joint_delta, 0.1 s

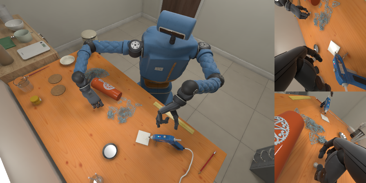R joints 85 95 -66 99 117 -62 -45, 510 -502 19, 0 0 -100, 74 67 0, 7, tips 17 30 108, 25 63 109, 6 44 75, -13 40 67. L joints 111 0 -64 66 68 -71 -59, 721 -96 171, 74 6 -67, 19 94 29, 46, tips 17 -4 123, 27 -88 125, 6 -44 74, -13 -40 66. Torso joints 125. Camera 958 -276 789, -59 5 -81, 1 100 5

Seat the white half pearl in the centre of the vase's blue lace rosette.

R497500497499501504494501t500500500i500500500m500500500r500500500 L500500500500500500500501t500500500i500500500m500500500r500500500
